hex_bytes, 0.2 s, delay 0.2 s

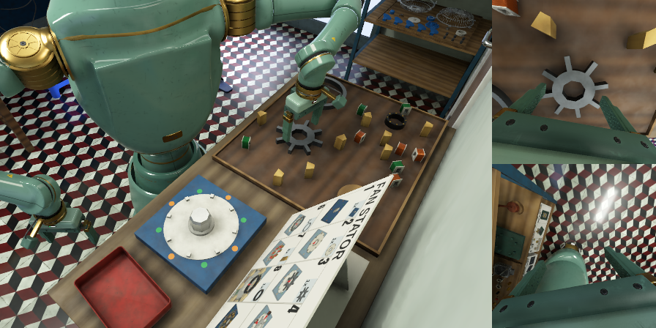R -468 827 445, 0 100 0, -100 0 2, 110. L 160 621 676, -1 100 0, -78 -1 -63, 102. Base. Camera 1491, 1 75 66, 100 -1 0

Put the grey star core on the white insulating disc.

8008008008008008000007FB7FA84080C808800135800800800
